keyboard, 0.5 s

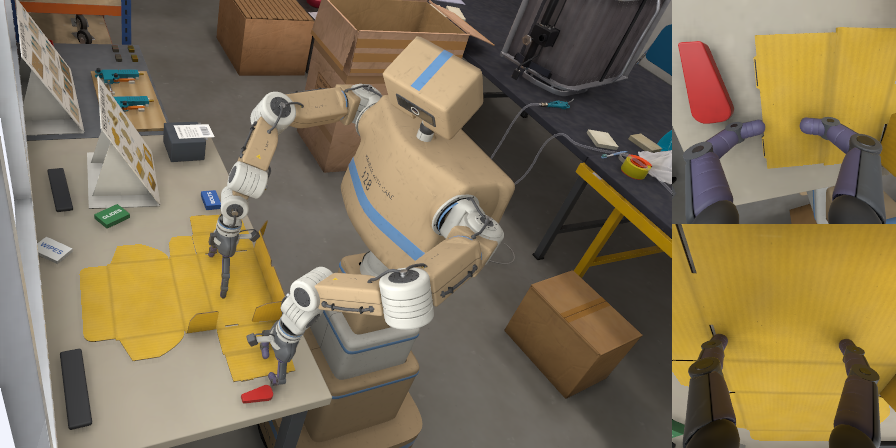R -75 1127 1111, -8 100 -4, 35 -1 -94, 126, tips 0 -75 146, 0 75 146. L 82 1140 845, -18 98 7, -35 -13 93, 36, tips 0 25 130, 0 -28 130. Base. Camera 1942, 13 62 77, 98 -21 0

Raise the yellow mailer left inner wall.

R> x8 index 0 -1 0 L> a3 r27 w5 x12 index 0 3 0
